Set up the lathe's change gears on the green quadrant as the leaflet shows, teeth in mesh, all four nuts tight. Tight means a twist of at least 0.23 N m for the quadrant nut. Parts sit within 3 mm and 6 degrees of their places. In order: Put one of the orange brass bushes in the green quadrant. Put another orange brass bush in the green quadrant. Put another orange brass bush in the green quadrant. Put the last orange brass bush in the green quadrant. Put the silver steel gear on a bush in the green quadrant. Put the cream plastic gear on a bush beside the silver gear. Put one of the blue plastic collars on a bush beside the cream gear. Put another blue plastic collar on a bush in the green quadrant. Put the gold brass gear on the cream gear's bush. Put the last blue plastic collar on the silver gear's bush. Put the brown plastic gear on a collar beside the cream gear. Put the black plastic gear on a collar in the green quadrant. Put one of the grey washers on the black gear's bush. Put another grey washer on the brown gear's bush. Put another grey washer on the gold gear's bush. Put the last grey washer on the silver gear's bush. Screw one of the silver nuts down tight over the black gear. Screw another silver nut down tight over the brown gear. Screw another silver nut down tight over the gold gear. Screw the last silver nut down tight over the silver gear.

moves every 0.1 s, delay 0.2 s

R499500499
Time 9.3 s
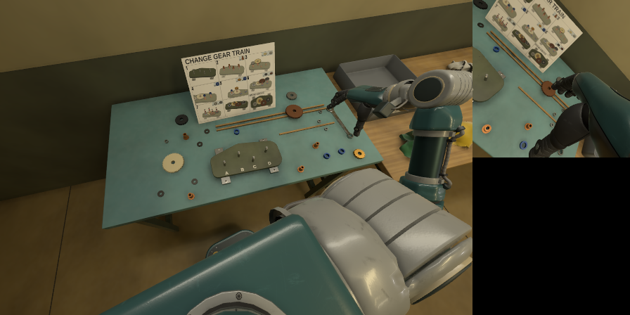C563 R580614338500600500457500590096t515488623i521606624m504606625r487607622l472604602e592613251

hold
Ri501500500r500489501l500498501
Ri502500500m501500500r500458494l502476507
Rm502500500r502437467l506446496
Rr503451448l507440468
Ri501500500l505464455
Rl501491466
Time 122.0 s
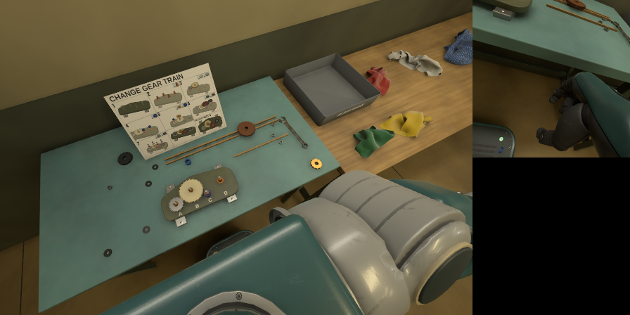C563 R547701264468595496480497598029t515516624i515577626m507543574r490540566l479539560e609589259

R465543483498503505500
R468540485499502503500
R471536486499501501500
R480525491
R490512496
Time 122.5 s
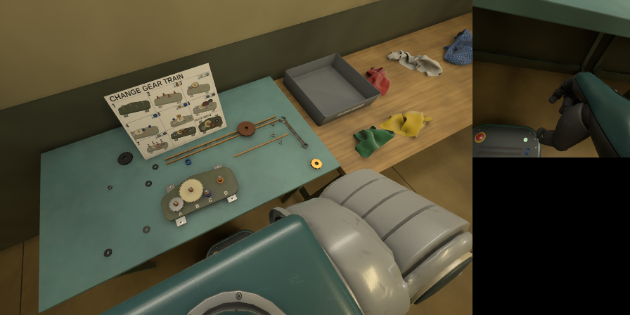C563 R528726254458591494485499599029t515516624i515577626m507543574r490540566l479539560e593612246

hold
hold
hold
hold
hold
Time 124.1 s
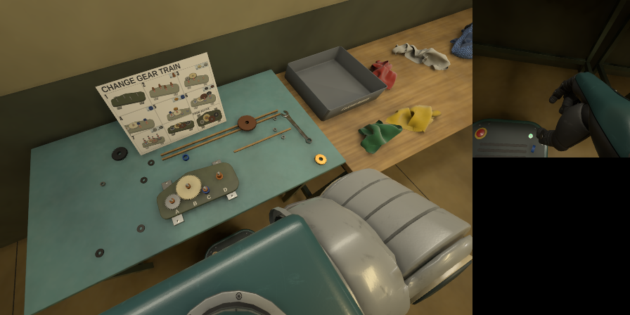C563 R524731252458591494485500599029t515516624i515577626m507543574r490540566l479539560e586617244

R499521500e500521500
R500521500e501521501
R500521500e501521501
R500522500e500521501
R499521500e500521500
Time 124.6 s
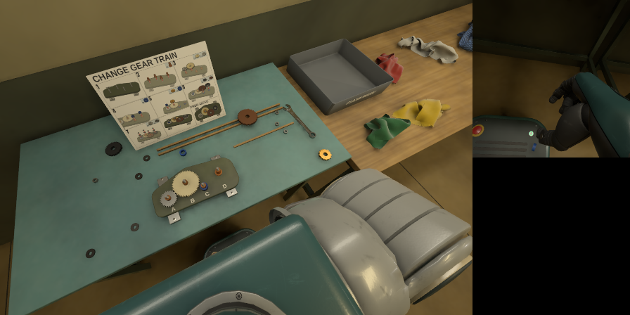C563 R525732252459591494485500599029t515516624i515577626m507543574r490540566l479539560e586617244

R499521500e500521500
R499520500e501520500
R499520500e501520501
R499520500e502520501
R500522501e501522501
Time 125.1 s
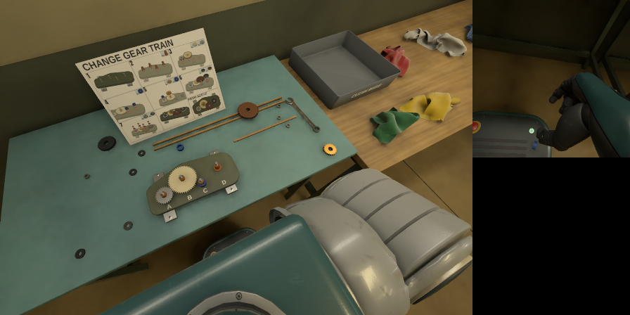C563 R524732252458591494485500599029t515516624i515577626m507543574r490540566l479539560e585617244

R500523500e500523500
R499522500e500522500
R499521500e500521500
R499521500e500521501
R499521500e501521501
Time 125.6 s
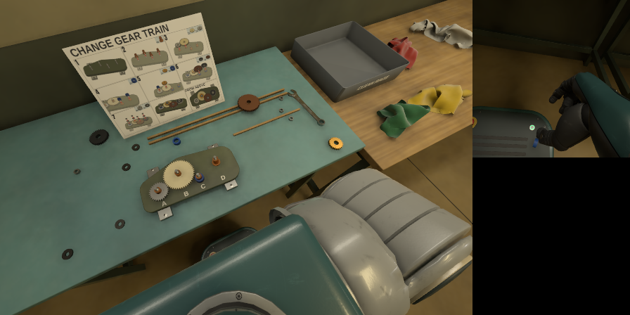C563 R524732252458591494485500599029t515516624i515577626m507543574r490540566l479539560e586617244

R499522500e500522501
R500521500e501521500
R499522500e500522500
R500522500e501522500
R499522501e500522501
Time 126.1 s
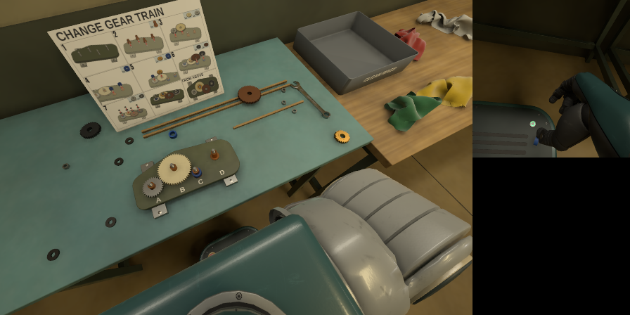C563 R525732252458591494485500599029t515516624i515577626m507543574r490540566l479539560e586617244

R500521501e501521501
R499522500e500522501
R500522500e500522500
R499522500e500522500
R499521500e501521500
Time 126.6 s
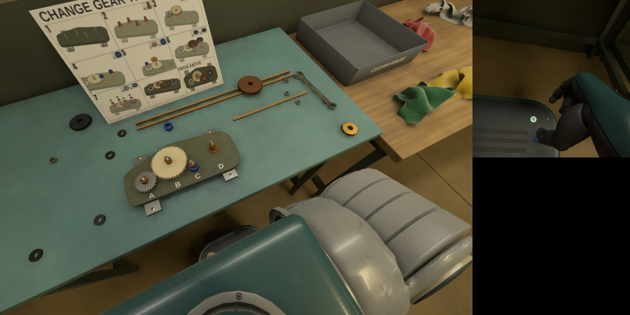C563 R525732252459591494485500599029t515516624i515577626m507543574r490540566l479539560e586617244

R499522500e500522500
R500521500e501521501
R500522500e500522501
R500522500e500522501
R499522500e500522500
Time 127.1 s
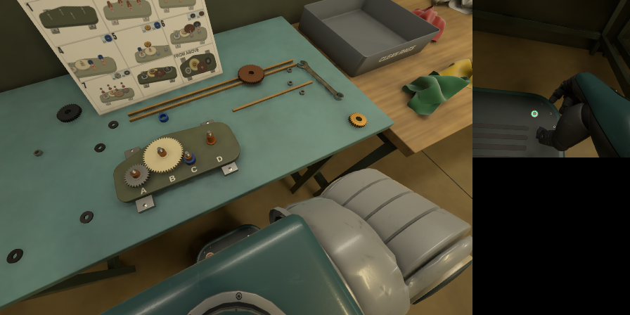C563 R525732252459591494485500599029t515516624i515577626m507543574r490540566l479539560e586617244

R499522500e500522500
R499522500e500522500
R500521500e501521500
R500518500e503519500
R500514500e505516501
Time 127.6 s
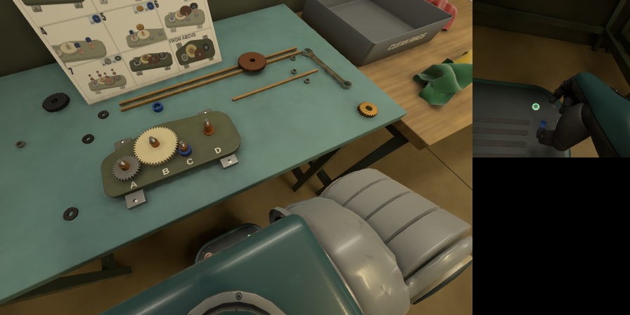C563 R525732252459591494485500599029t515516624i515577626m507543574r490540566l479539560e586617244

R499511500e503513501
R499508500e501508500
hold
R500502500
hold
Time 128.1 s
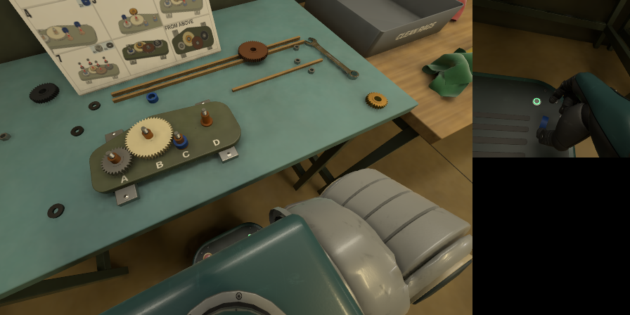C563 R525730252459591494485500599029t515516624i515577626m507543574r490540566l479539560e587617244

hold
hold
R498510499501500494500
R497519498502500488500
R497520498501500490500
R500517500
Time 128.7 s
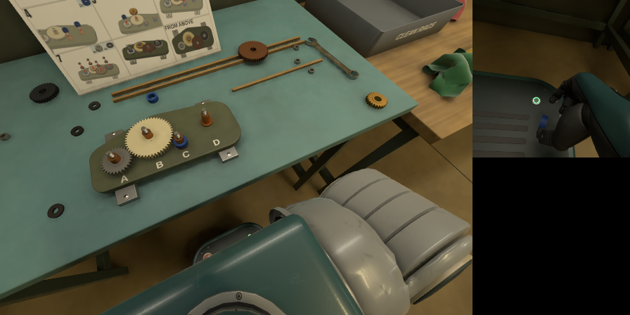C563 R525732252461592494485500599029t515516624i515577626m507543574r490540566l479539560e586618243

R500513501
R500510500
hold
hold
R500500500
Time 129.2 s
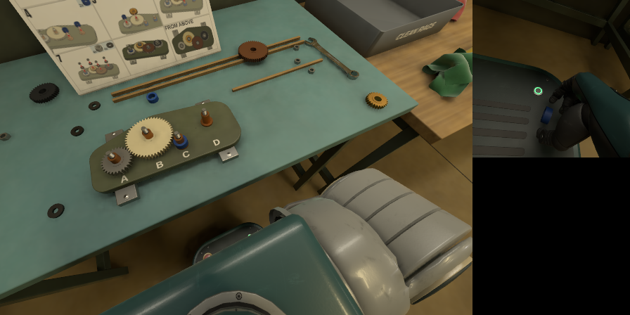C563 R524740252469595495485500599029t515516624i515577626m507543574r490540566l479539560e579623241

hold
hold
hold
R500501500
hold
R500501500
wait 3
